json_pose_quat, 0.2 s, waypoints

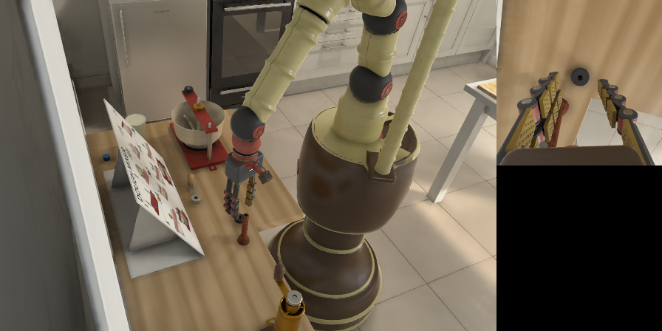R 381 368 70, 0 0 -100, -66 -75 0, 50. Base. Camera 344 1164 912, 3 -75 -66, -99 -10 7
{"arm": {"position": [0.381, 0.368, 0.070], "rotation": [0.000, 0.937, -0.350, -0.001], "gripper": 0.050}, "base": [0.000, 0.000, 0.000]}

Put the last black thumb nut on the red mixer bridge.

{"arm": {"position": [0.381, 0.368, 0.065], "rotation": [-0.002, 0.936, -0.351, -0.001]}}
